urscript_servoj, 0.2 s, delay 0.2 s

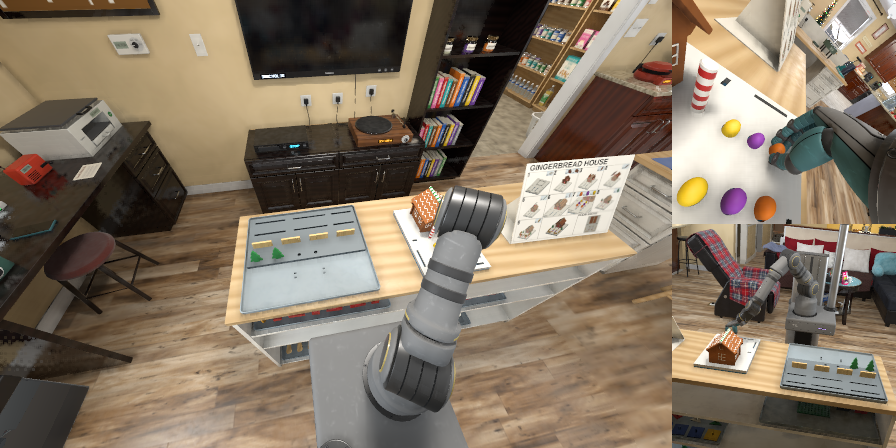R joints 32 39 -9 105 -62 32 122, 367 -367 872, 7 -4 -100, -26 -96 2, 9, tips 12 27 104, 21 49 106, 5 50 105. Torso joints 585. Base. Camera 16 145 1554, 64 -11 -76, -17 -98 0
servoj([0.5580, 0.6878, -0.1489, 1.8327, -1.0898, 0.5563, 2.1359])
rq_move(225)
set_thumb([0.012, 0.027, 0.104])
set_index([0.021, 0.049, 0.106])
set_middle([0.005, 0.050, 0.105])
set_torso([0.585])
set_base([0.000, 0.000, 0.0000])

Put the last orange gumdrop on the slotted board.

servoj([0.5521, 0.6918, -0.1551, 1.8311, -1.1008, 0.5575, 2.1395])
set_thumb([0.012, 0.026, 0.104])
set_index([0.021, 0.050, 0.106])
set_middle([0.005, 0.051, 0.105])
set_base([0.000, 0.000, -0.0001])
